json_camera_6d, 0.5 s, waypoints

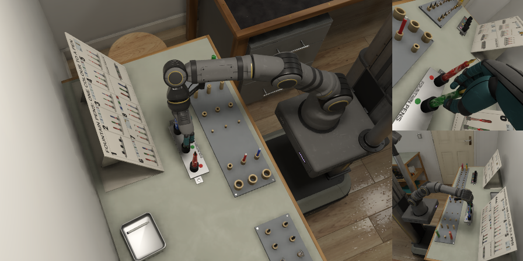R -28 17 1304, -3 43 90, 22 89 -41, 19, tips 13 24 104, 18 55 106, 3 55 105. Base. Camera 2148, 3 -43 -90
{"arm": {"position": [-0.028, 0.017, 1.304], "rotation": [0.975, -0.188, 0.120, 0.221, 0.885, -0.409], "gripper": 0.019, "thumb": [0.013, 0.024, 0.104], "index": [0.018, 0.055, 0.106], "middle": [0.003, 0.055, 0.105]}, "base": [0.000, 0.000, 0.000]}

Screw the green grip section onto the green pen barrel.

{"arm": {"position": [-0.028, 0.017, 1.304], "rotation": [0.975, -0.187, 0.118, 0.220, 0.886, -0.409], "gripper": 0.000, "thumb": [0.013, 0.031, 0.104], "index": [0.018, 0.043, 0.106], "middle": [0.003, 0.045, 0.105]}, "base": [0.000, 0.000, 0.000]}
